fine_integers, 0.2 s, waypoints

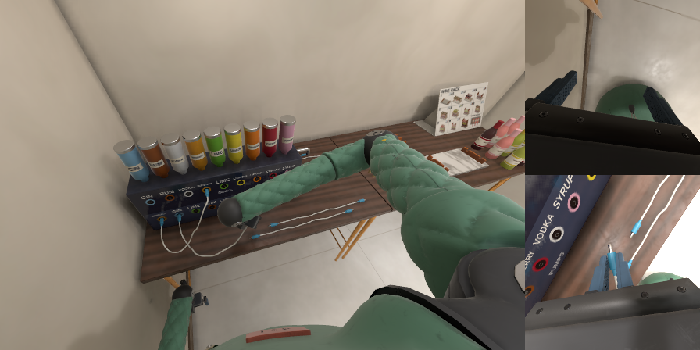R 563 -105 911, 34 -37 -87, -73 -69 0, 13. L 440 242 429, 0 0 -100, 0 -100 0, 110. Base. Camera 137 -24 1618, 66 -19 -72, -28 -96 0
56334,-10468,91126,26163,-11275,6969,1270,43974,24211,42939,-31398,1,29,11000,0,0,0

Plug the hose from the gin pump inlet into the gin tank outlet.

55584,-4647,95737,27714,-8437,7356,0,43996,24283,42811,-31406,-1,18,11000,0,0,0
